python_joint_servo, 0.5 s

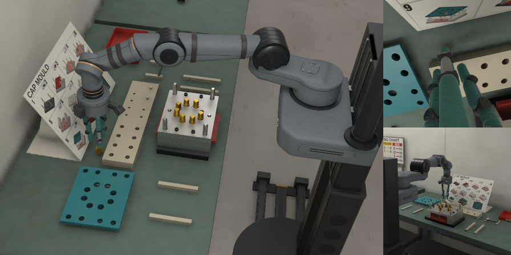R joints 14 -26 81 34 -21 75 -39, 722 73 79, 2 0 -100, 51 -86 1, 33. Torso joints 875. Base. Camera 275 1214 1304, 9 -71 -70, -99 -16 4
arm.servo_j([0.236, -0.448, 1.414, 0.600, -0.366, 1.306, -0.683])
arm.gripper.move(0.033)
torso.move(0.875)
base.move(0.000, 0.000, 0.000)

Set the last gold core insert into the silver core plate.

arm.servo_j([0.257, -0.472, 1.441, 0.573, -0.364, 1.300, -0.678])
arm.gripper.move(0.027)
torso.move(0.873)
